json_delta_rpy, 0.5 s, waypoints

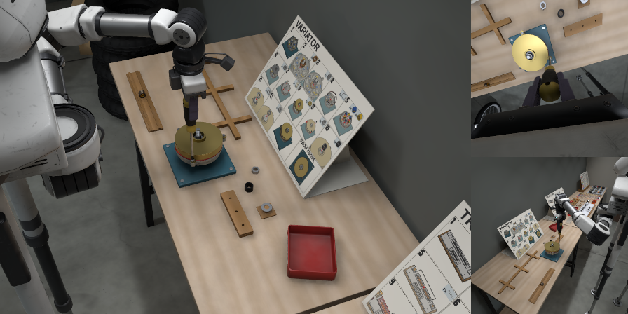R 537 154 1084, 0 0 -100, -8 -100 0, 31. Base. Camera 248 -831 1982, 26 64 -72, 93 -36 3

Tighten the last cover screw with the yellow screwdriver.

{"arm": {"position": {"x": 0.0, "y": -0.5, "z": 11.3}, "rotation": {"roll": -0.1, "pitch": 0.0, "yaw": 5.9}, "grip": 0.00}}
